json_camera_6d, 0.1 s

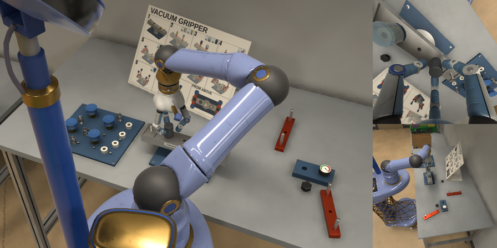R -51 7 1474, -1 73 69, -98 -15 14, 36, tips 0 -26 147, 22 13 146, -22 13 147. Base. Camera 1145, 1 -73 -68
{"arm": {"position": [-0.051, 0.007, 1.474], "rotation": [-0.205, 0.669, -0.714, -0.979, -0.147, 0.143], "gripper": 0.036, "thumb": [0.000, -0.026, 0.147], "index": [0.022, 0.013, 0.146], "middle": [-0.022, 0.013, 0.147]}, "base": [0.000, 0.000, 0.000]}

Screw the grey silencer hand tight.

{"arm": {"position": [-0.052, 0.007, 1.474], "rotation": [0.246, 0.663, -0.707, -0.969, 0.167, -0.180], "gripper": 0.036, "thumb": [0.000, -0.027, 0.146], "index": [0.022, 0.013, 0.146], "middle": [-0.023, 0.012, 0.147]}, "base": [0.000, 0.000, 0.000]}
